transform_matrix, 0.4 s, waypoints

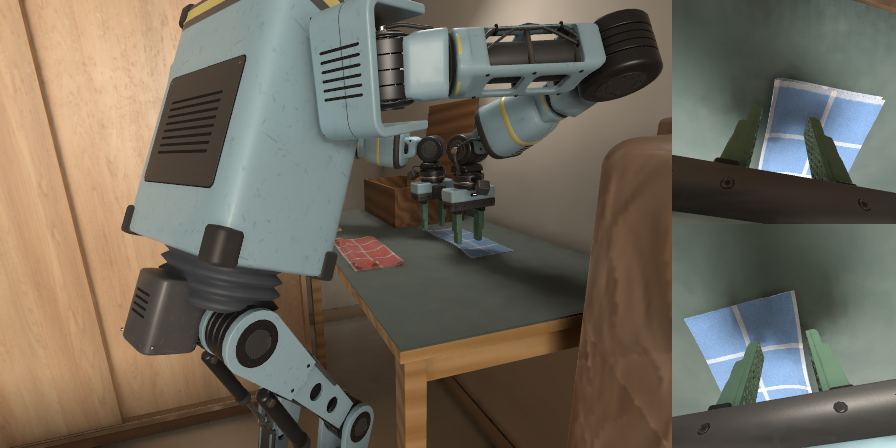R 393 -255 818, 3 -2 -100, -82 57 -4, 42. L 483 -120 815, 3 -2 -100, 82 -57 3, 42. Base. Camera -419 -574 1073, 71 66 -24, 67 -74 -6
right matrix: -0.567 -0.823 0.031 0.393 -0.824 0.567 -0.020 -0.255 -0.001 -0.037 -0.999 0.818; gripper: 0.042
left matrix: 0.566 0.824 0.028 0.483 0.824 -0.566 -0.017 -0.120 0.001 0.033 -0.999 0.815; gripper: 0.042
base: 0.000 0.000 0.000

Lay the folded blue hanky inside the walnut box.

right matrix: -0.567 -0.823 0.031 0.391 -0.824 0.567 -0.020 -0.257 -0.001 -0.037 -0.999 0.794
left matrix: 0.566 0.824 0.028 0.484 0.825 -0.565 -0.017 -0.123 0.001 0.033 -0.999 0.792
